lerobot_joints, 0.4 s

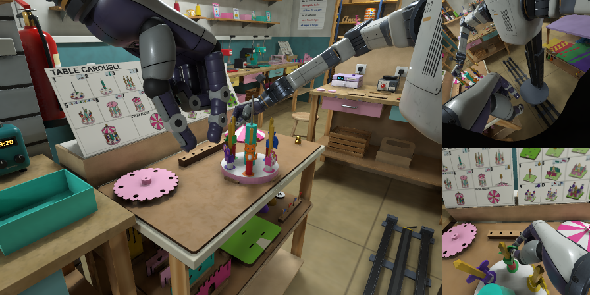R joints 67 77 -101 101 17 -16 128, 563 -377 152, 33 58 -75, 85 -53 -4, 0, tips 15 39 124, 16 53 125, 7 45 63, -10 43 56, -22 42 51. L joints 98 63 -91 94 134 -109 -73, 402 319 385, -29 17 -94, 50 87 0, 6, tips 15 -32 124, 15 -62 125, 7 -43 74, -10 -40 66, -21 -39 59. Torso joints 804. Base. Camera 307 540 471, 29 -87 -39, -95 -32 0
{"right_j1.pos": 67.3, "right_j2.pos": 77.0, "right_j3.pos": -101.5, "right_j4.pos": 100.7, "right_j5.pos": 16.8, "right_j6.pos": -15.7, "right_j7.pos": 128.0, "right_grip.pos": 0, "right_thumb_x.pos": 15.3, "right_thumb_y.pos": 38.9, "right_thumb_z.pos": 124.1, "right_index_x.pos": 16.5, "right_index_y.pos": 52.5, "right_index_z.pos": 125.3, "right_middle_x.pos": 6.7, "right_middle_y.pos": 44.8, "right_middle_z.pos": 62.9, "right_ring_x.pos": -10.2, "right_ring_y.pos": 42.8, "right_ring_z.pos": 55.8, "right_little_x.pos": -21.8, "right_little_y.pos": 41.7, "right_little_z.pos": 51.1, "left_j1.pos": 98.4, "left_j2.pos": 62.8, "left_j3.pos": -91.2, "left_j4.pos": 94.1, "left_j5.pos": 134.5, "left_j6.pos": -109.3, "left_j7.pos": -72.7, "left_grip.pos": 6, "left_thumb_x.pos": 15.3, "left_thumb_y.pos": -31.7, "left_thumb_z.pos": 124.3, "left_index_x.pos": 15.3, "left_index_y.pos": -61.8, "left_index_z.pos": 125.3, "left_middle_x.pos": 6.5, "left_middle_y.pos": -43.5, "left_middle_z.pos": 73.8, "left_ring_x.pos": -9.8, "left_ring_y.pos": -40.3, "left_ring_z.pos": 65.8, "left_little_x.pos": -21.0, "left_little_y.pos": -38.6, "left_little_z.pos": 59.3, "t1.pos": 803.9, "forward.pos": 0.0, "left.pos": 0.0, "turn_left.pos": 0.0}

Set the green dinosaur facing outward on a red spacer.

{"right_j1.pos": 65.6, "right_j2.pos": 76.5, "right_j3.pos": -100.4, "right_j4.pos": 100.1, "right_j5.pos": 15.0, "right_j6.pos": -15.5, "right_j7.pos": 129.5, "right_grip.pos": 0, "right_thumb_x.pos": 18.0, "right_thumb_y.pos": 53.1, "right_thumb_z.pos": 119.0, "right_index_x.pos": 18.7, "right_index_y.pos": 39.1, "right_index_z.pos": 120.4, "right_middle_x.pos": 6.7, "right_middle_y.pos": 44.8, "right_middle_z.pos": 62.7, "right_ring_x.pos": -10.6, "right_ring_y.pos": 42.3, "right_ring_z.pos": 56.2, "right_little_x.pos": -21.1, "right_little_y.pos": 40.9, "right_little_z.pos": 51.3, "left_j1.pos": 98.4, "left_j2.pos": 62.8, "left_j3.pos": -91.2, "left_j4.pos": 94.1, "left_j5.pos": 134.5, "left_j6.pos": -109.3, "left_j7.pos": -72.7, "left_grip.pos": 6, "left_thumb_x.pos": 15.2, "left_thumb_y.pos": -31.1, "left_thumb_z.pos": 124.0, "left_index_x.pos": 15.1, "left_index_y.pos": -61.7, "left_index_z.pos": 125.3, "left_middle_x.pos": 6.5, "left_middle_y.pos": -43.7, "left_middle_z.pos": 73.7, "left_ring_x.pos": -9.8, "left_ring_y.pos": -40.2, "left_ring_z.pos": 65.9, "left_little_x.pos": -21.5, "left_little_y.pos": -38.8, "left_little_z.pos": 59.2, "t1.pos": 804.0, "forward.pos": 0.0, "left.pos": -0.1, "turn_left.pos": 0.0}
